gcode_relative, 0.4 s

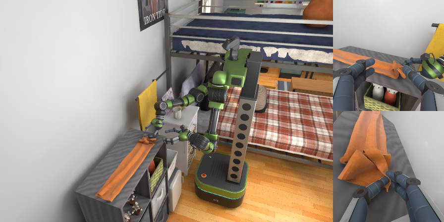R 506 545 967, 46 75 -48, 78 -8 62, 0, tips 0 -5 145, 12 3 147, -12 3 147. L 319 611 1065, 97 22 -13, 23 -97 3, 59, tips 0 39 146, 12 -38 147, -12 -38 147. Camera -140 1653 1985, 33 -77 -54, -93 -38 -3

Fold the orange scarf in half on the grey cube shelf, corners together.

T1 G91 G1 X-6.0 Y-8.1 Z37.2 A-0.7 B-4.3 C2.4 S0.0
T2 G91 G1 X0.0 Y0.0 Z0.0 A0.0 B0.0 C0.0 S60.0
